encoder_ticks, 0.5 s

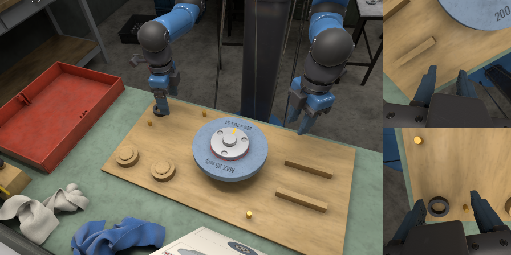R joints -10 -1 110 0 -109 -91, 420 -154 948, 0 1 -100, 98 19 0, 76. L joints 6 -7 120 5 -108 -46, 398 226 969, 9 -8 -99, -68 -73 0, 36. Torso joints 802. Base. Camera 912 224 1526, -55 -35 -76, -43 90 -10
1933,2040,3297,2052,808,1015,76,2111,1969,3411,2110,816,1521,36,802,0,0,2048

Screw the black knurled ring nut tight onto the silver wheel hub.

2040,1980,3282,2049,885,1196,76,2111,1969,3410,2110,816,1520,36,802,0,0,2048
